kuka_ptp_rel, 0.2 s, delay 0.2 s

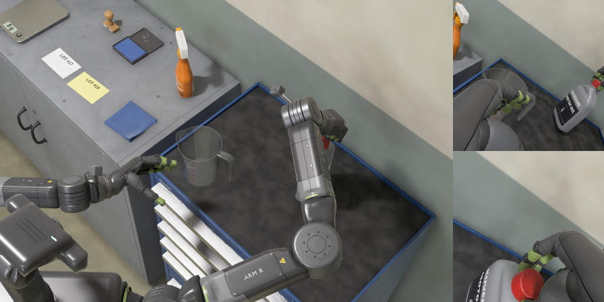R joints 131 69 -121 80 69 -80 60, 495 -581 241, 1 -1 -100, 62 -79 2, 29, tips 5 25 123, 25 66 125, 7 71 125, -10 42 56, -22 42 51. L joints 76 19 -83 116 23 -42 136, 380 -199 212, -16 -93 -34, -99 17 0, 96, tips 15 9 124, 21 -102 125, 4 -103 125, -13 -103 121, -28 -102 103. Torso joints 382. Camera -429 -344 1480, 58 0 -81, 1 -100 1

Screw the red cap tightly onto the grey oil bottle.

R: PTP_REL {A1 -1.38, A2 -0.37, A3 0.79, A4 -3.31, A5 2.64, A6 2.84, A7 -6.77}
R: GRIP(13.8)
